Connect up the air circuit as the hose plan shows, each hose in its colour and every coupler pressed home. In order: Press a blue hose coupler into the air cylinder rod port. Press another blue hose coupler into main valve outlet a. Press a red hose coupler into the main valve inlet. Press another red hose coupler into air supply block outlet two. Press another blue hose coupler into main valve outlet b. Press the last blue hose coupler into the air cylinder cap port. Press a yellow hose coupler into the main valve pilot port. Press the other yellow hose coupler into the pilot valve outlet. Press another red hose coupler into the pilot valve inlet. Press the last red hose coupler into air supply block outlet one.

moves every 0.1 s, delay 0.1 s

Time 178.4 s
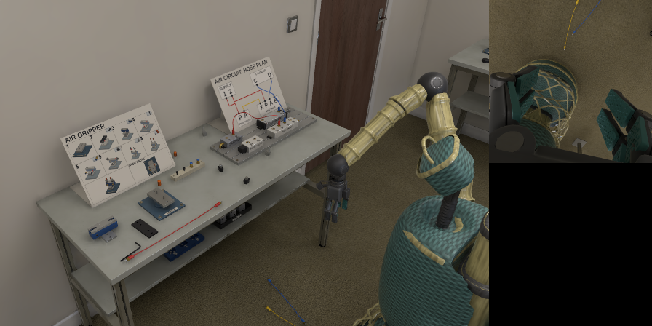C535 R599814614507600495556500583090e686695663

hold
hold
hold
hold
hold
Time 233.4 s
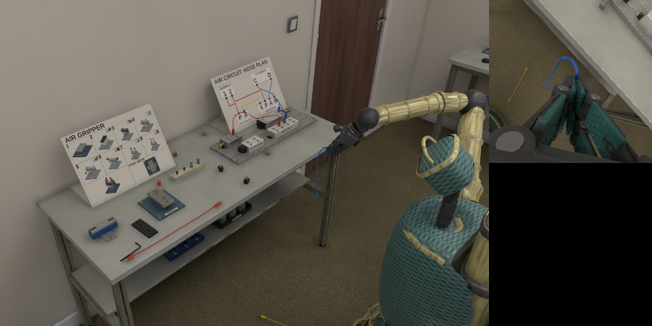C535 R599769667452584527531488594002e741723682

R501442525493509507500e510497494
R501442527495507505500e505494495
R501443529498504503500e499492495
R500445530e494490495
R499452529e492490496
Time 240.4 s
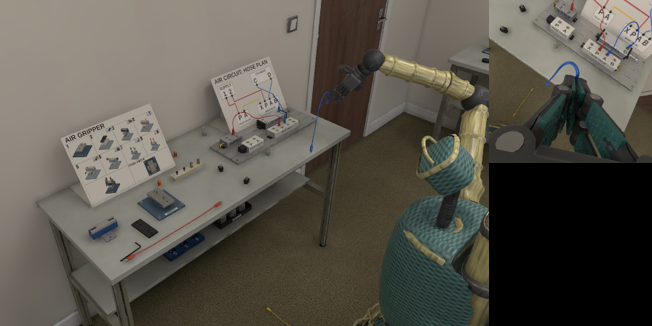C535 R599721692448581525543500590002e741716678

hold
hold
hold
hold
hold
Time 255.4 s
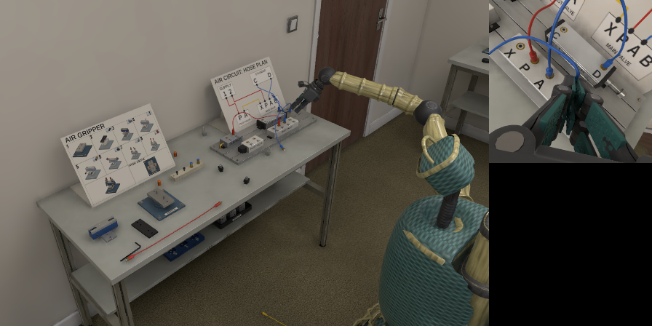C535 R567771764443580516527500596002e705744699

hold
hold
hold
hold
hold
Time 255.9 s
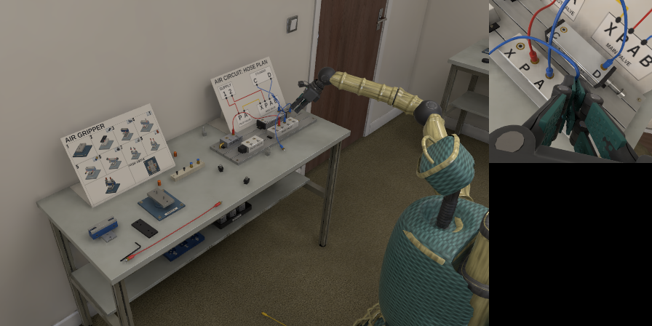C535 R567771764443580516527500596002e705744699

hold
R500501498499500498500
R501503496498500496500
R500504496498500495500
R500505497499500496500
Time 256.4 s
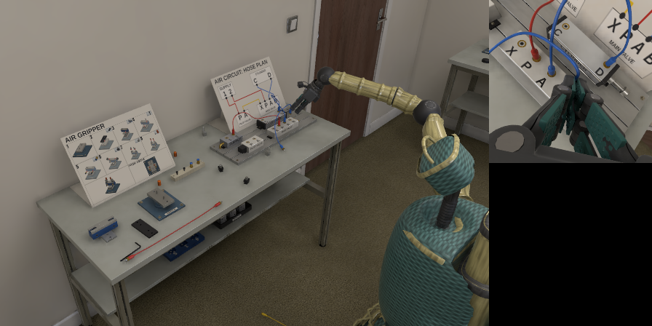C535 R568772763446583514527501596002e704743698

R500508498
R500511499500500499500
R500510500
R500507500
R500505499
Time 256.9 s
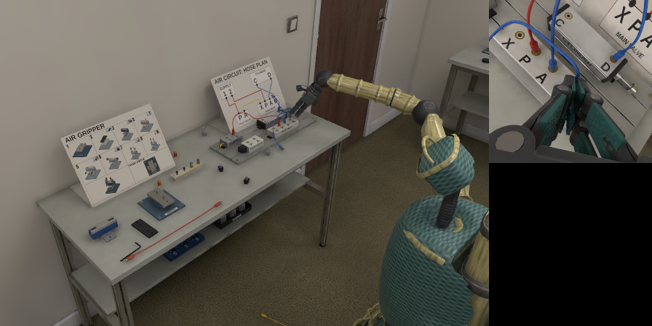C535 R568777762448584514527501596002e702744699

R500504499
hold
R500502500
hold
hold
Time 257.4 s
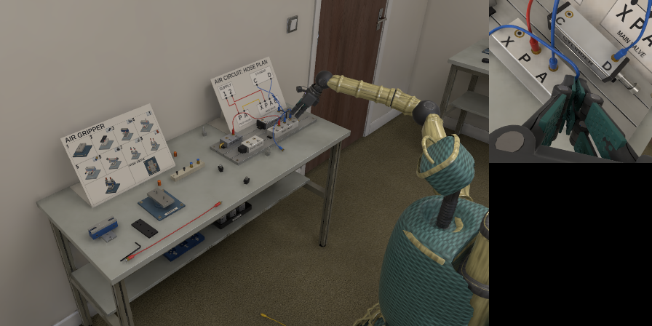C535 R568778762448584514527501596002e703744699

hold
hold
hold
hold
hold
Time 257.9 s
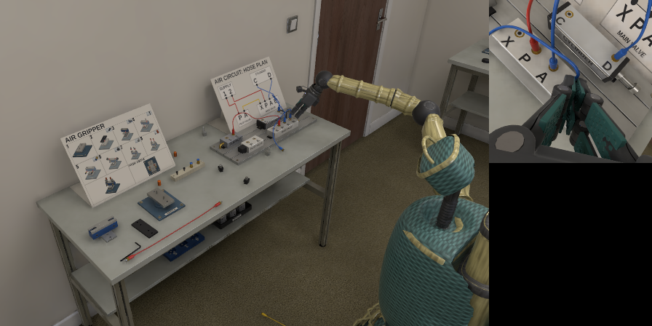C535 R568778762448584514527501596002e703744699

hold
hold
hold
hold
hold
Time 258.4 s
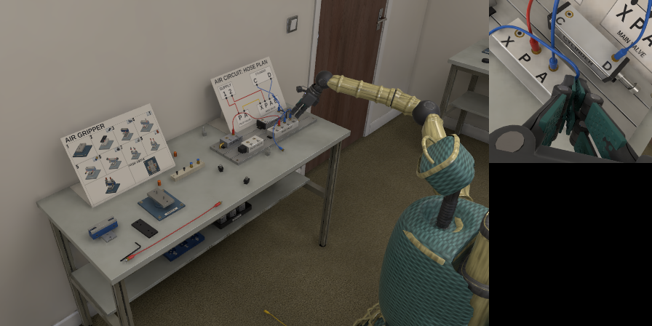C535 R568778762448584514527501596002e703744699

hold
hold
hold
hold
hold
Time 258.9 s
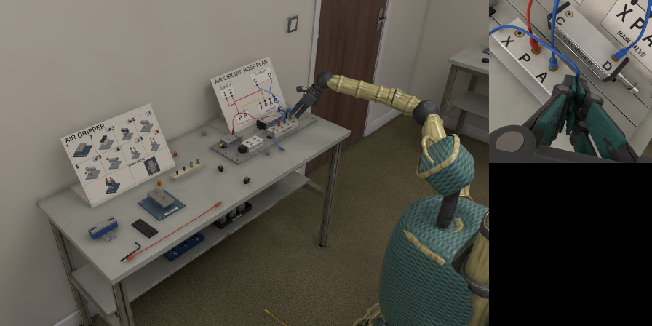C535 R568778762448584514527501596002e703744699

hold
hold
hold
hold
hold
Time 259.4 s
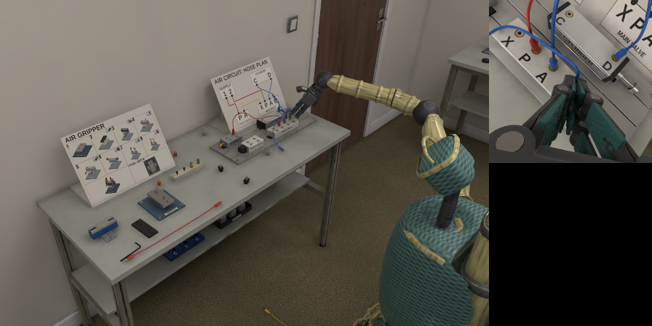C535 R568778762448584514527501596002e703744699

hold
hold
hold
hold
hold
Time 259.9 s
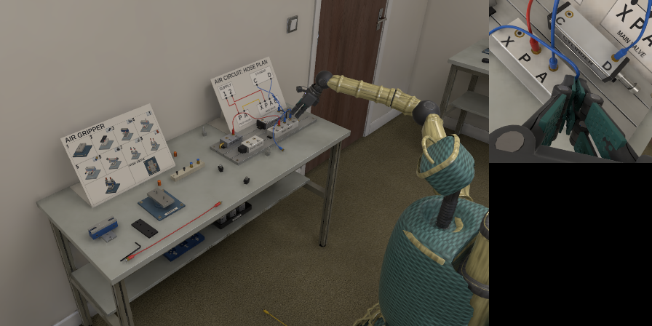C535 R568778762448584514527501596002e703744699

hold
hold
hold
hold
hold
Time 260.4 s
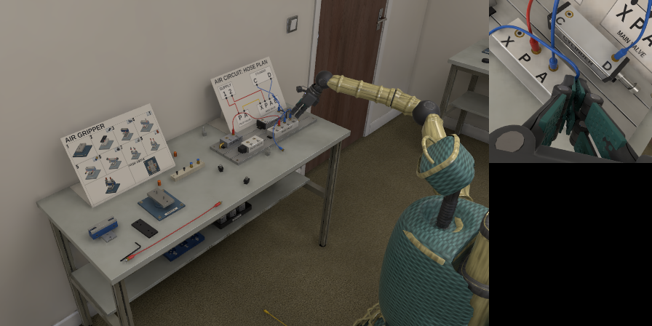C535 R568778762448584514527501596002e703744699

hold
hold
hold
hold
hold
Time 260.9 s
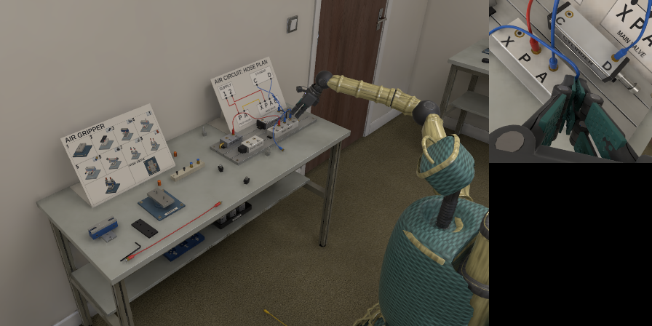C535 R568778762448584514527501596002e703744699

hold
hold
hold
R499504500
R499505500
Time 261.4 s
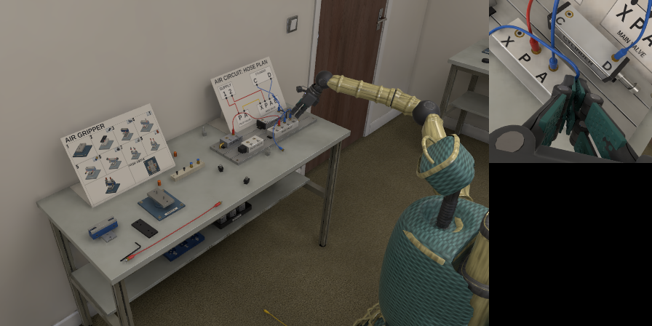C535 R568778762448584514527501596002e703744699

R500505500
hold
hold
hold
hold
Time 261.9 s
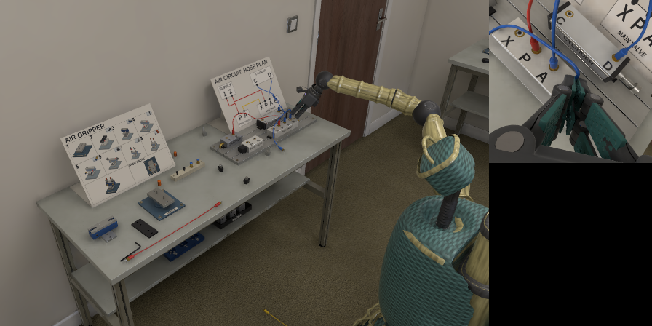C535 R568778762447584514527501596002e703744699

hold
hold
hold
hold
hold
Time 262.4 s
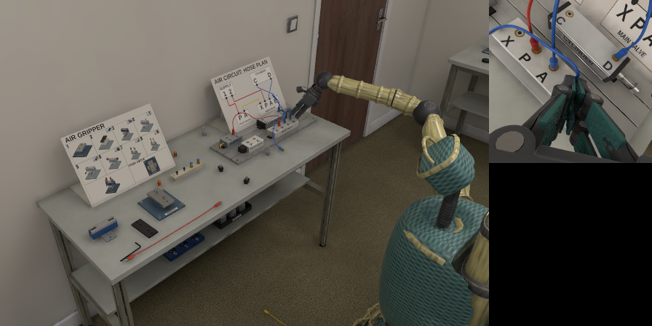C535 R568778762447584514527501596002e703744699

hold
hold
hold
hold
hold
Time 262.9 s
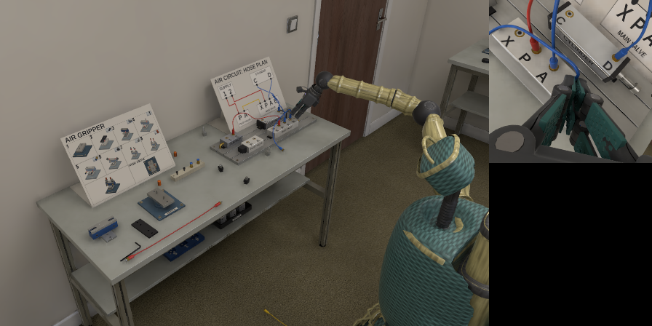C535 R568778762447584514527501596002e703744699

hold
hold
hold
hold
hold
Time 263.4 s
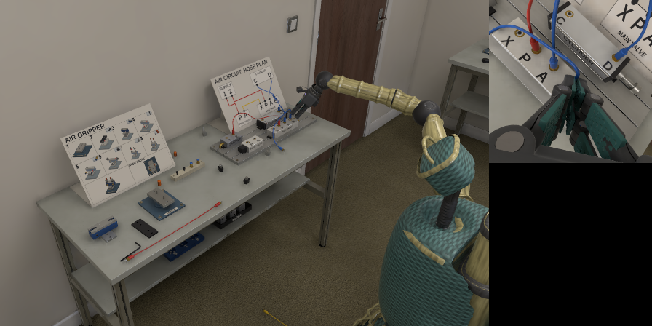C535 R568778762447584514527501596002e703744699

hold
hold
hold
hold
hold
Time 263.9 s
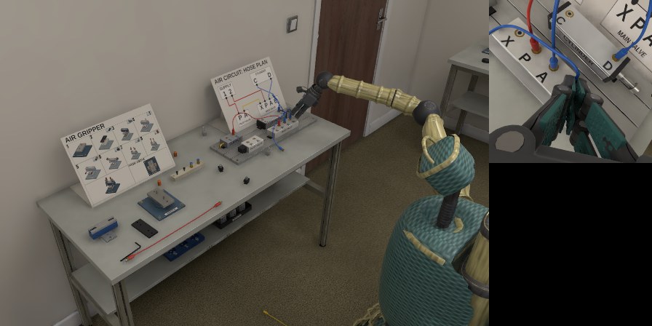C535 R568778762447584514527501596002e703744699

hold
hold
hold
hold
hold
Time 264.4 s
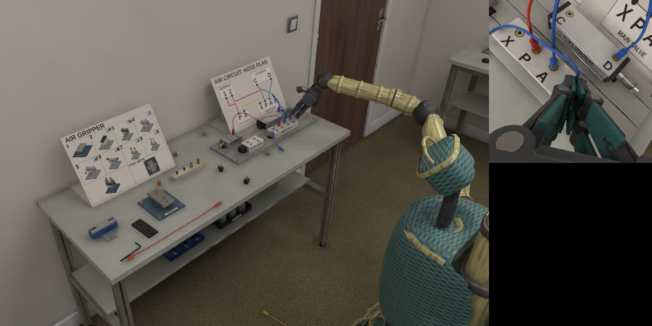C535 R568778762447584514527501596002e703744699

hold
hold
hold
hold
hold
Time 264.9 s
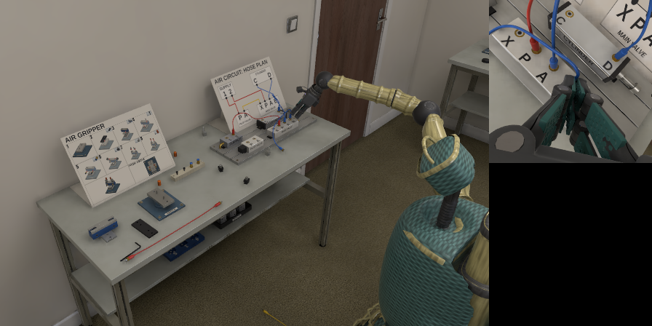C535 R568778762447584514527501596002e703744699

hold
hold
hold
hold
R498506501500500501510
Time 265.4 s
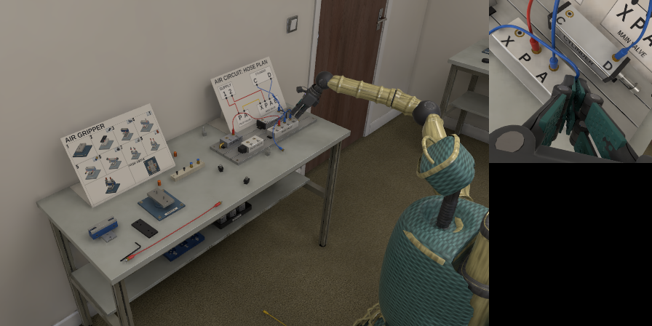C535 R568778762447584514527501596002e703744699

R497507502501500504506
R498507502501500503500
R498503501501500502500
R498501499501500501500
hold
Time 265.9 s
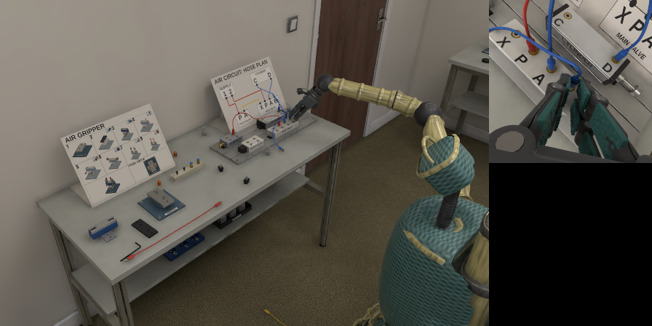C535 R567780763443581515527501596013e705746700

hold
R500500500500500500494
R500500500500500500494e500504501
R500500500500500500494
R500500500500500500494
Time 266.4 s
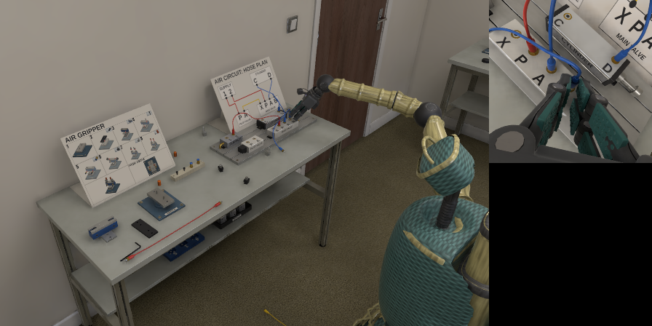C535 R567780763443581515527500596011e706747700

R500500500500500499494
R500500500500500499495
hold
hold
hold
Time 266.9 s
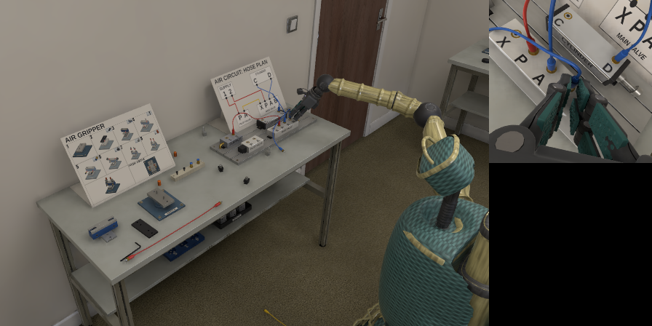C535 R567780763443581515526501596011e705747700

hold
hold
hold
hold
hold
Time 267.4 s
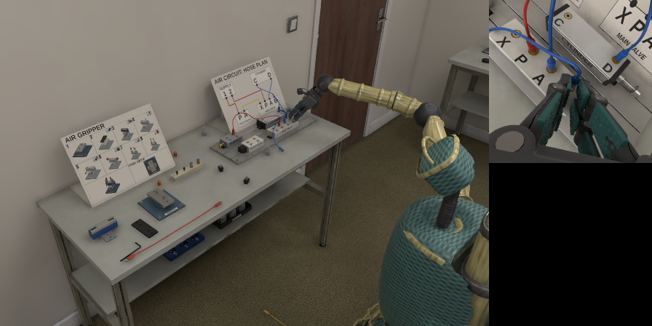C535 R567780763443581515526501596011e705747700

hold
hold
hold
hold
hold
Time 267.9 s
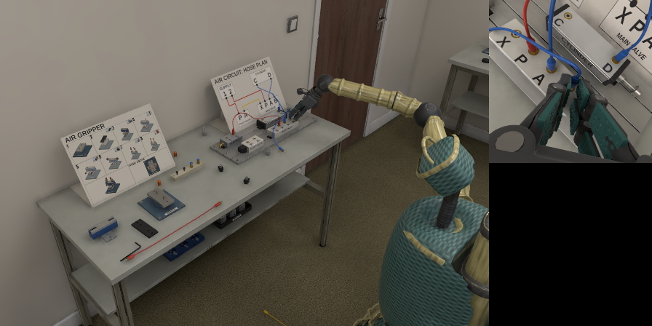C535 R567780763443581515526501596011e705747700

hold
hold
hold
hold
hold
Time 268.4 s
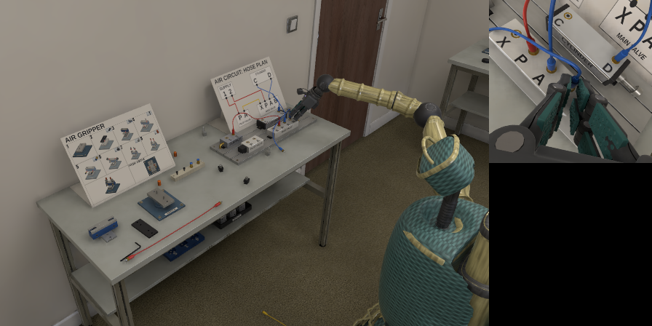C535 R567780763443581515526501596011e705747700

hold
hold
hold
hold
hold
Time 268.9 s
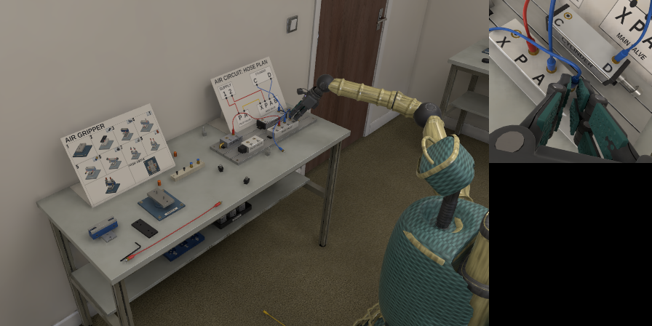C535 R567780763443581515526501596011e705747700

hold
hold
hold
hold
hold
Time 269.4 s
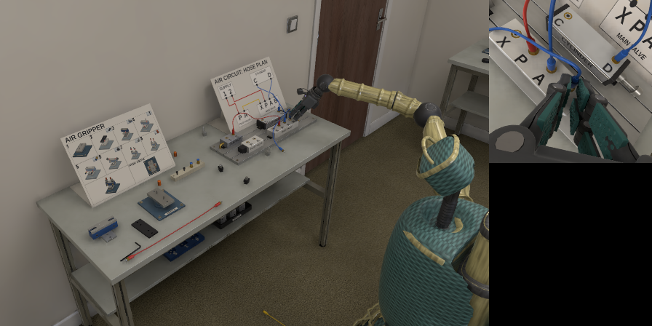C535 R567780763443581515526501596011e705747700

hold
hold
hold
hold
hold
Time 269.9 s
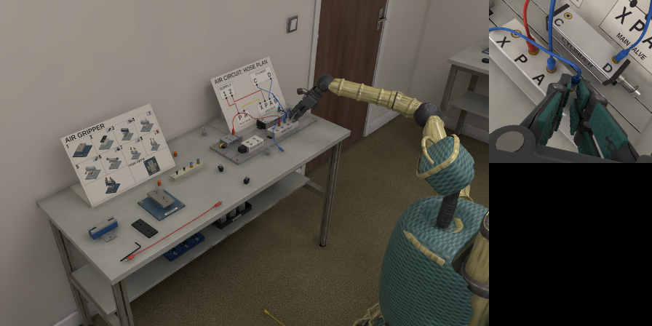C535 R567780763443581515526501596011e705747700

hold
hold
hold
hold
hold
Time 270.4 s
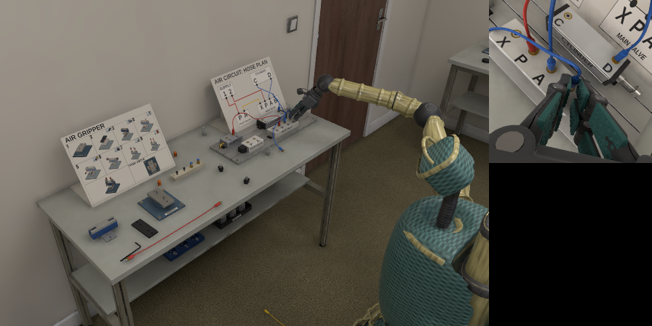C535 R567780763443581515526501596011e705747700

hold
hold
hold
hold
hold
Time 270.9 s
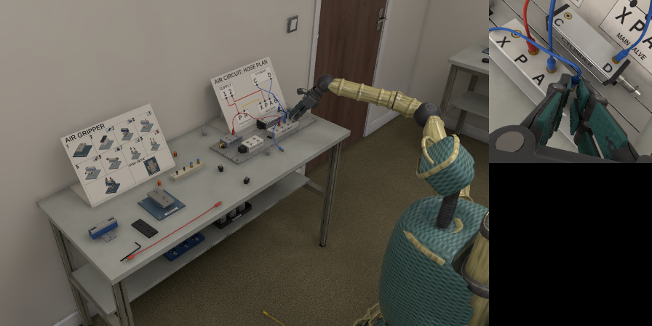C535 R567780763443581515526501596011e705747700

hold
hold
hold
hold
hold
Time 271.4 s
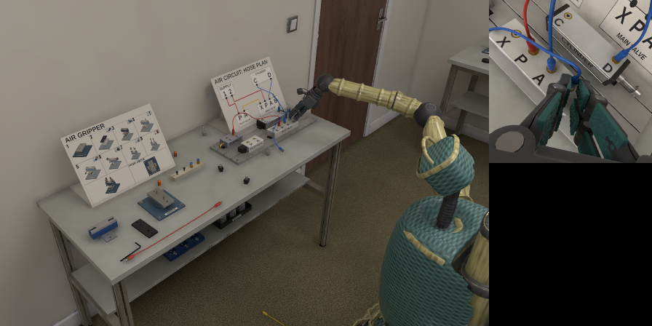C535 R567780763443581515526501596011e705747700

hold
hold
hold
hold
hold
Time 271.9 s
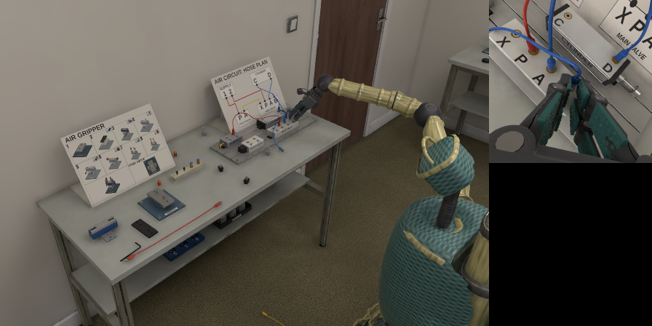C535 R567780763443581515526501596011e705747700

hold
hold
hold
hold
hold
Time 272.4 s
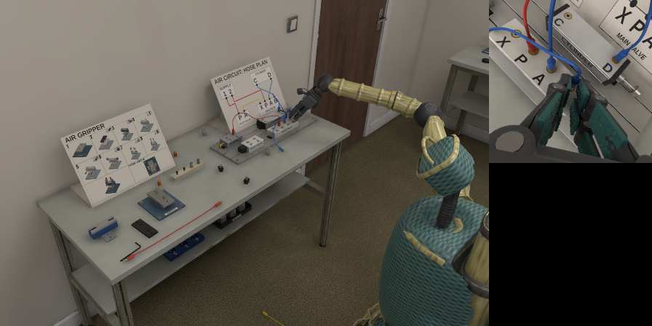C535 R567780763443581515526501596011e705747700

hold
hold
hold
hold
hold
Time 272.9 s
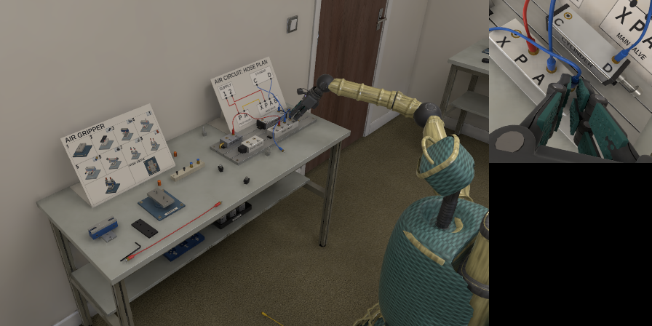C535 R567780763443581515526501596011e705747700

hold
hold
hold
hold
hold
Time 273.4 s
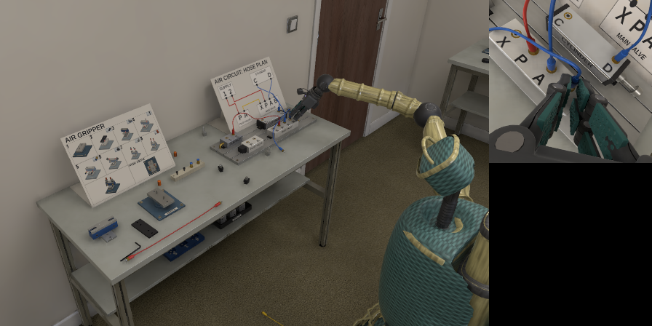C535 R567780763443581515526501596011e705747700

hold
hold
hold
hold
hold
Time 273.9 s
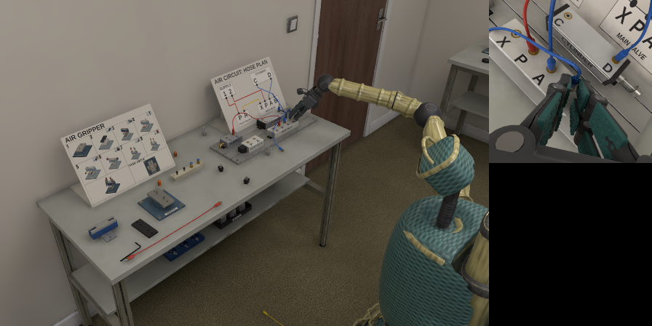C535 R567780763443581515526501596011e705747700

hold
hold
hold
hold
hold
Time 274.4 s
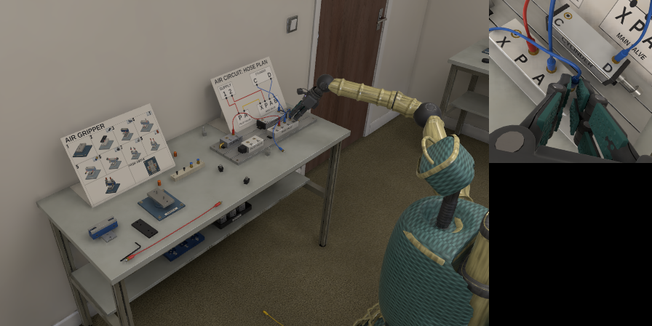C535 R567780763443581515526501596011e705747700

hold
hold
hold
hold
hold
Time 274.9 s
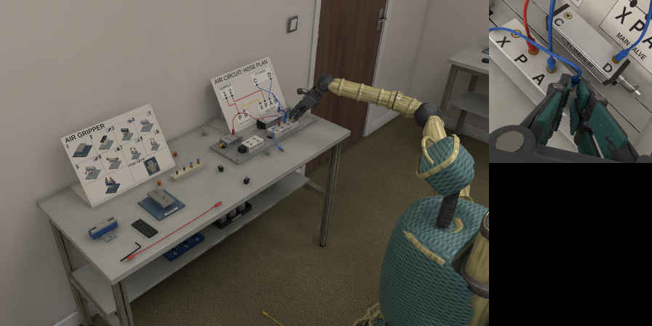C535 R567780763443581515526501596011e705747700

hold
hold
hold
hold
hold
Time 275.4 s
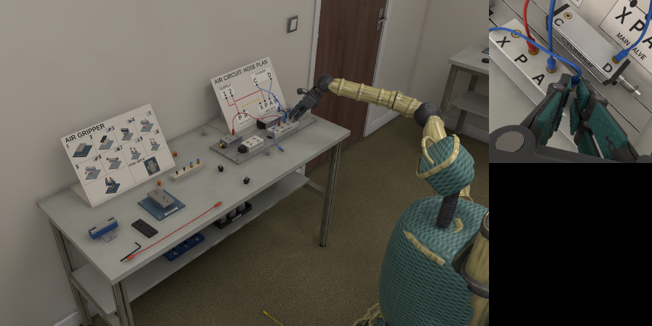C535 R567780763443581515526501596011e705747700

hold
hold
hold
hold
hold
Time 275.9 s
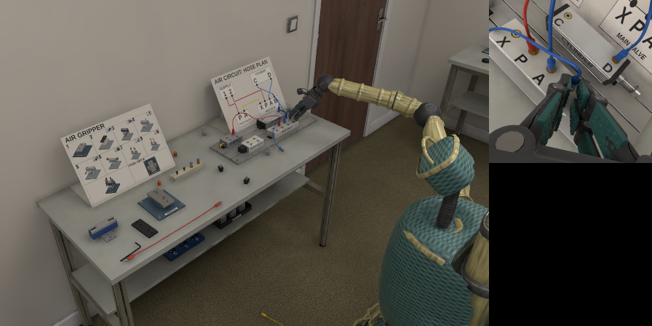C535 R567780763443581515526501596011e705747700

hold
hold
hold
hold
hold
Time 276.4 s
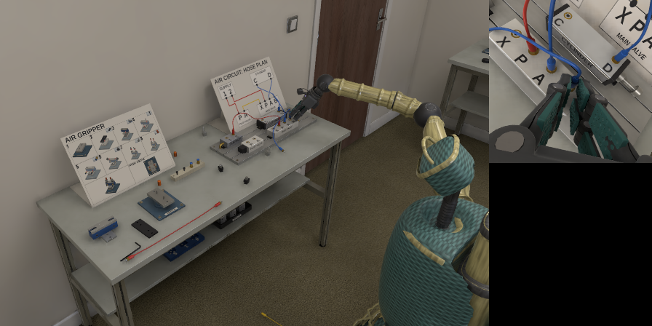C535 R567780763443581515526501596011e705747700

hold
R500501500
R500503500
R500506500
R500508500
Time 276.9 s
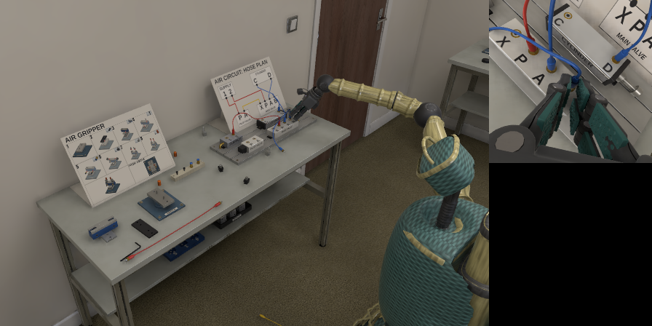C535 R567780763443581515526500596011e706747700

R500510500
R499511500
R499511500
R499509500
R499505500
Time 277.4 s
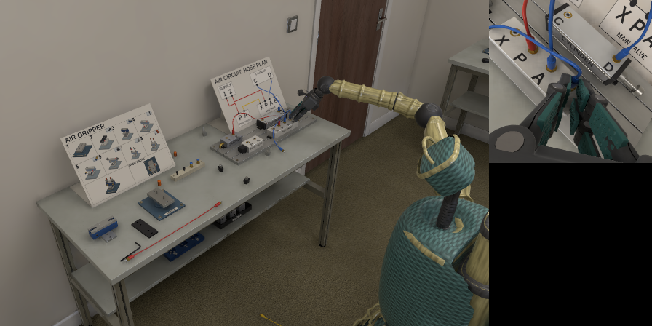C535 R567781763442580516527500596011e707748700

R499501500
R499500500
hold
hold
hold
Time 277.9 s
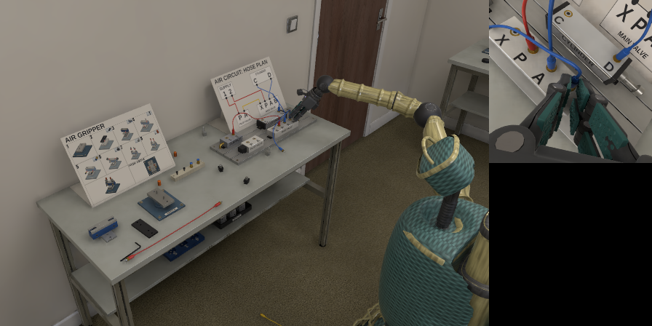C535 R567781763443581515527500596011e705747700

hold
hold
hold
hold
hold
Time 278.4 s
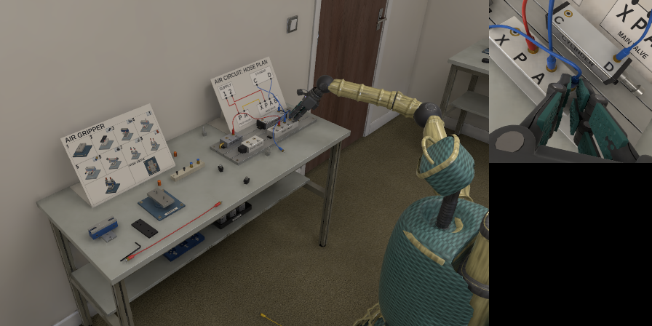C535 R567781763443581515527500596011e705747700

hold
hold
hold
hold
hold
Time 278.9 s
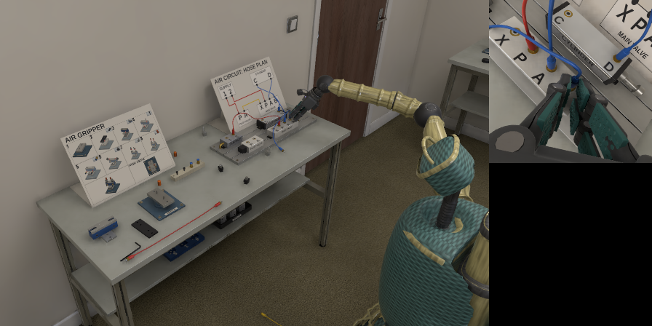C535 R567781763443581515527500596011e706747700

hold
hold
hold
hold
hold
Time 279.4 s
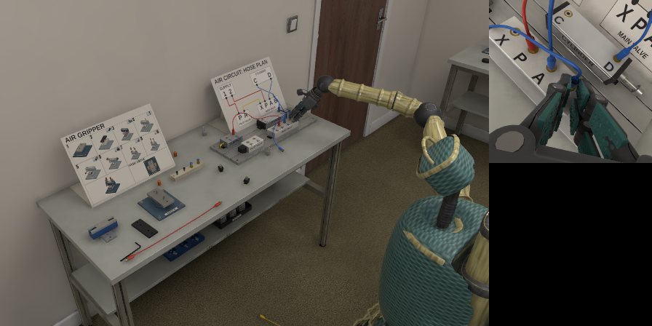C535 R567781763443581515527500596011e706747700

hold
hold
hold
hold
hold
